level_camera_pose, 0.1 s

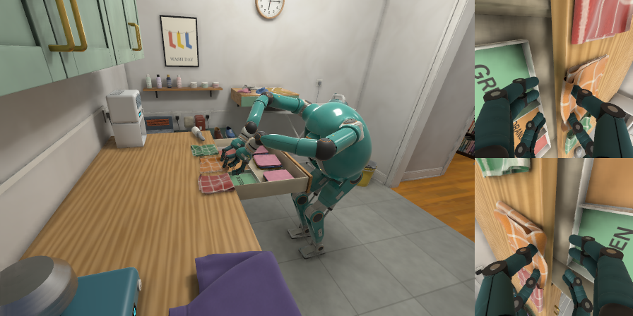R -44 556 1071, -56 76 -34, 71 65 28, 47, tips 0 -33 145, 12 31 147, -12 31 147. L -24 558 994, -65 76 2, -76 -64 -10, 48, tips 0 34 146, 12 -31 147, -12 -31 147. Base. Camera 1433, 1 44 90, 100 -3 0
R489639518444576466571565528047t500500500i500500500m500500500 L494640498435576502424436490048t500500500i500500500m500500500 B500500500

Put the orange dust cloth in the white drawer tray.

R489639518444576466571565528036t500505500i500494499m500494499 L494639498436576502424436490038t500494500i500505500m500505500
